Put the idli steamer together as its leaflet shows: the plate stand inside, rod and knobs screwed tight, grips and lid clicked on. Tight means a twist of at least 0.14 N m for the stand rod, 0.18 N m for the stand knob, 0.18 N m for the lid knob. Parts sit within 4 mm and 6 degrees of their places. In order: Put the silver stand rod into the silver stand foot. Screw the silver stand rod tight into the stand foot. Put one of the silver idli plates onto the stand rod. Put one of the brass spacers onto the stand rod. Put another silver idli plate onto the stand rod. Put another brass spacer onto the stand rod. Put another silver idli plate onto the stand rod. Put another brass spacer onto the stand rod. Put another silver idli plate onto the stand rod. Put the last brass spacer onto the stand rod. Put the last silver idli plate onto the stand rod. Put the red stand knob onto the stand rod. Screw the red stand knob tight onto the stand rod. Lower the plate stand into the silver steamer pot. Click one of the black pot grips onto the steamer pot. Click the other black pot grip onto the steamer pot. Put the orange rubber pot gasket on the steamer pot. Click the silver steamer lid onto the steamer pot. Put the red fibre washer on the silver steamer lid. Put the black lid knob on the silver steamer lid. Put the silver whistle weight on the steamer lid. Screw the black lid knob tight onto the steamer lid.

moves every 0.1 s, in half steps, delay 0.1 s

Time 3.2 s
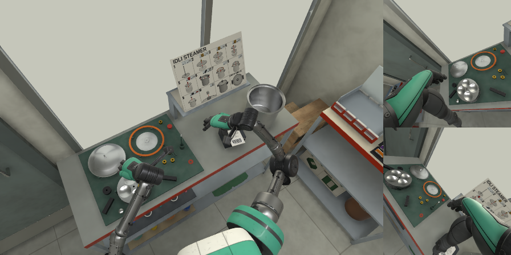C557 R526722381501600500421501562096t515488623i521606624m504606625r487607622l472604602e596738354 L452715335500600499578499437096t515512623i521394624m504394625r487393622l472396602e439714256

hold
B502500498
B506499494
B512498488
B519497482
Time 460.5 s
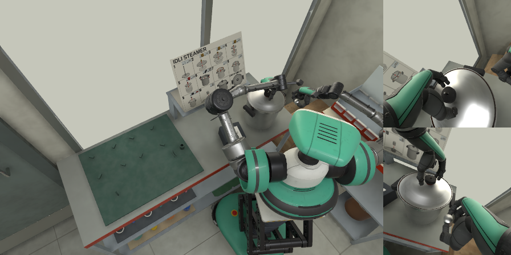C557 R639762453478597490458500591008t518530607i518562608m506545563r490543556l478542551e730738389 L604757467502600499524499403059t515491625i524416626m506416625r490460566l479461559e532695406

L500498500499388502500e607492525
L501498498498388504500
L501498498498388504500e605516520
L503498499499388502500e595540524
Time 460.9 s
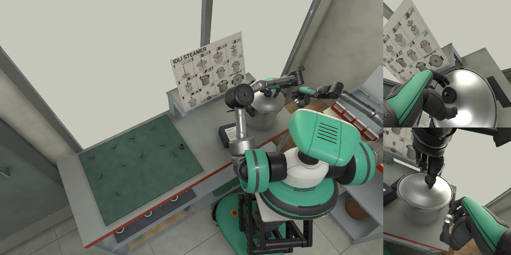C557 R639762453478597490458500591008t518530607i518562608m506545563r490543556l478542551e730738390 L604757467501600500582499443059t515491625i524416626m506416625r490460566l479461559e548695410

L501498498497390501500
L499502497497426501500
L501500498499470502500
Le511496496
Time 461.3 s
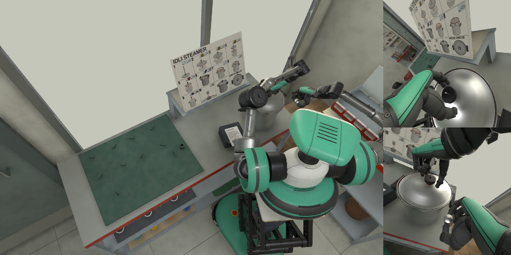C557 R640762453477597490458500591008t518530607i518562608m506545563r490543556l478542551e730738389 L605756467500600500600500503059t515491625i524416626m506416625r490460566l479461559e565703414

hold
hold
L500500500
Lt500499500i500501500m500501500
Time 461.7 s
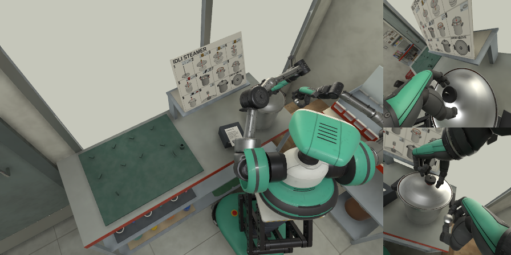C557 R640762453477597490458500591008t518530607i518562608m506545563r490543556l478542551e730738389 L605756467500600500600500503059t515491625i524416626m506416625r490460566l479461559e566702414

Lt500493500i500506500m500507500
Lt500488500i500511500m500512500
Lt500489500i500511500m500512500
L500498500500502500500t500499500i500502500m500501500
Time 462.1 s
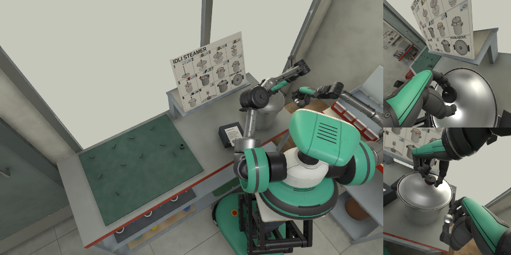C557 R640762453477597490458500591008t518530607i518562608m506545563r490543556l478542551e730738389 L605756467500600500600500503042t515482625i524424626m506425625r490460566l479461559e566702414

L500500500500508500500t501487497i499507498m500506498r500500499l500500499
L501502498500514500500t503471491i498515496m500514495r500500497l501500497e485504504
L501502498500546500500t505456482i498524493m499523492
L500500500500582500500t504459482r500500497l501499497
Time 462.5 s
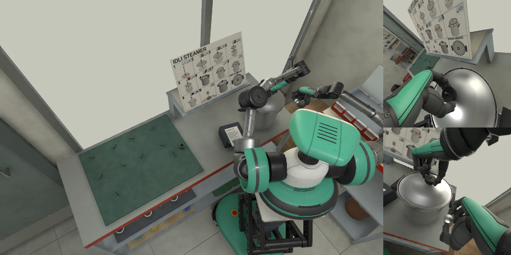C557 R640762453477597490458500591008t518530607i518562608m506545563r490543556l478542551e730738389 L605757467500600500600500494034t516477624i523428625m506428625r490460564l479461557e564702414

L498500499500604500500t503459482i498524493m500523491r500500497l501499498e418462482
L498502499500608500500t503461484i497522494m500521492r500500497l500500498
L498502499500608500500t502465487i498519495m500518494r500500497l500500498
L500502500498608499500t502471490i498515496m499515495r500500497l500500498
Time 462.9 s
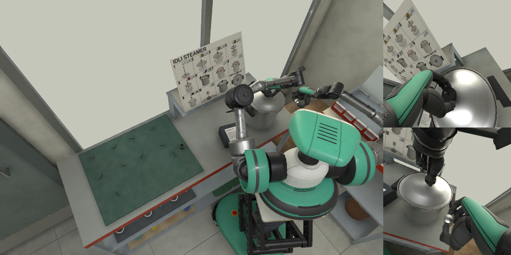C557 R640762453477597490458500591008t518530607i518562608m506545563r490543556l478542551e730738389 L604757467500600500569500428033t516477624i524429625m506429625r491460560l479460554e548697411

L500502500500610500500t501479494i499511497m500511497l500499498
Rt499504498 L500502500500610500500t501485496i499508498m500509497r499499498l500499498
L500502500500608500500t501488498i499506499m501507499e415538479
L502502501501608498500m500507498r500499499l500499499
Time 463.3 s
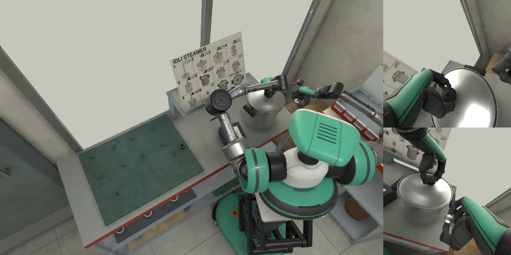C557 R639762453477597490458500591008t517530607i518562608m506545563r490543556l478542551e730738389 L604757467499600499495499400034t515478624i524429625m506428625r490460557l479459552e527700407

L502502501499604497500t501481495i499509498m500509497r500498499
L500502500498600499500t503475493i499511497m500512496
L501502503498598499500t503474492i499512497e489550510
L501502503501596498500t503471491i498513497m500514495r500499499e504540515
